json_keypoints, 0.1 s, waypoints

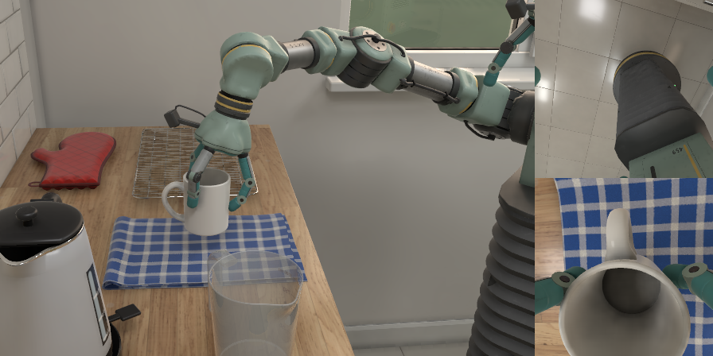R 663 -500 1020, 28 -13 -95, -95 -21 -25, 72, tips 0 -41 146, 39 22 146, -40 23 146. L 452 -46 1257, 0 0 -100, 0 -100 0, 142, tips 0 82 147, 71 -41 147, -71 -41 147. Camera 1346 144 1494, -72 -55 -42, -61 79 3
{"right": {"points": [629.4, -484.7, 1134.2, 706.5, -490.5, 1031.6, 619.6, -509.3, 1008.4], "thumb": [0.0, -41.4, 145.6], "index": [38.6, 21.7, 146.1], "middle": [-40.1, 23.1, 146.3]}, "left": {"points": [452.3, -45.8, 1376.8, 452.3, -126.8, 1256.8, 451.8, 35.3, 1256.9], "thumb": [0.0, 82.0, 146.6], "index": [71.1, -41.0, 146.5], "middle": [-71.1, -41.0, 146.5]}}

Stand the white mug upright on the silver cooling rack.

{"right": {"points": [604.1, -516.8, 1134.2, 674.5, -524.4, 1029.8, 601.0, -539.9, 1010.2], "thumb": [0.0, -19.1, 139.3], "index": [6.9, 2.3, 134.1], "middle": [-7.8, 6.7, 136.1]}, "left": {"points": [451.6, -45.0, 1376.3, 451.7, -126.2, 1256.4, 451.3, 35.9, 1256.2]}}
